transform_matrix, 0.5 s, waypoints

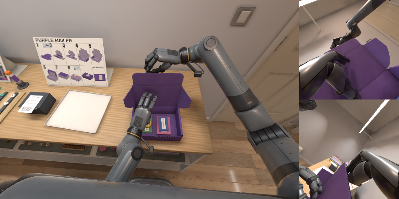R 537 38 1115, -4 64 -76, -5 76 65, 0, tips 17 37 124, 24 52 125, 6 52 125, -13 52 121. L 457 24 962, 85 -25 -47, -45 13 -88, 96, tips 17 13 122, 29 -104 124, 6 -107 125, -18 -107 121. Base. Camera 123 5 1479, 59 5 -81, 8 -100 0
right matrix: -0.998 -0.046 -0.041 0.537 -0.061 0.763 0.644 0.038 0.001 0.645 -0.764 1.115; gripper: 0.000; thumb: 0.017 0.037 0.124; index: 0.024 0.052 0.125; middle: 0.006 0.052 0.125; ring: -0.013 0.052 0.121
left matrix: -0.285 -0.452 0.845 0.457 -0.958 0.134 -0.252 0.024 0.001 -0.882 -0.472 0.962; gripper: 0.096; thumb: 0.017 0.013 0.122; index: 0.029 -0.104 0.124; middle: 0.006 -0.107 0.125; ring: -0.018 -0.107 0.121
base: 0.000 0.000 0.000

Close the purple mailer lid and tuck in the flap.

right matrix: -0.998 -0.046 -0.041 0.524 -0.061 0.763 0.644 0.037 0.001 0.645 -0.764 1.114; thumb: 0.021 0.066 0.111; index: 0.023 0.036 0.117; middle: 0.006 0.043 0.120
left matrix: -0.285 -0.452 0.845 0.461 -0.958 0.134 -0.252 0.026 0.001 -0.882 -0.472 0.964; index: 0.029 -0.107 0.123
